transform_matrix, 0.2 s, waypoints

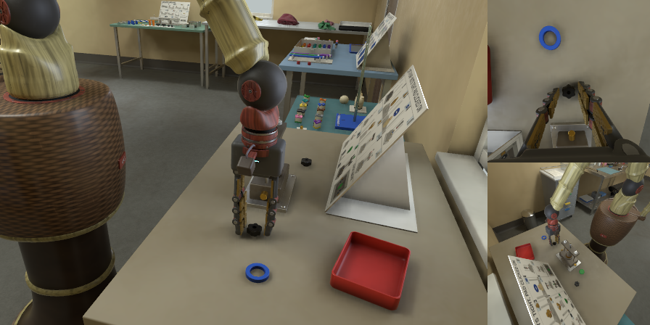R 546 -307 827, 0 0 -100, -96 28 0, 42. Base. Camera 495 -913 1263, 4 89 -44, 100 -3 3
matrix: -0.278 -0.961 -0.001 0.546 -0.961 0.278 0.000 -0.307 0.000 0.001 -1.000 0.827; gripper: 0.042
base: 0.000 0.000 0.000

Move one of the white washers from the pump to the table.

matrix: -0.270 -0.963 0.000 0.546 -0.963 0.270 -0.001 -0.307 0.001 -0.001 -1.000 0.842
base: 0.001 -0.001 0.000
